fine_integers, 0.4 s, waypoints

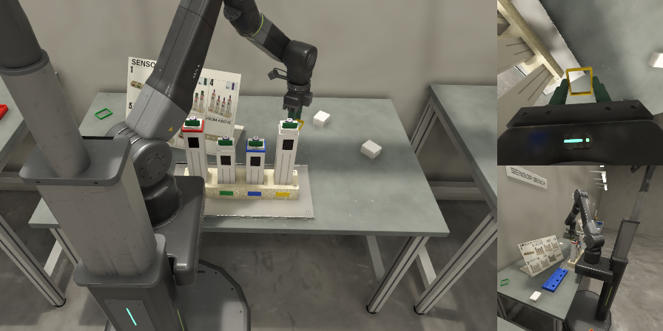R 394 -401 192, -6 -2 -100, 89 -45 -4, 46. Base. Camera -521 -247 926, 70 -1 -72, 1 -100 2
39449,-40093,19171,-26567,-16424,909,4575,0,0,0

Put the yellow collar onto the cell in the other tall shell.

32764,-38559,33670,-24553,-19055,1935,3576,-1,2,0
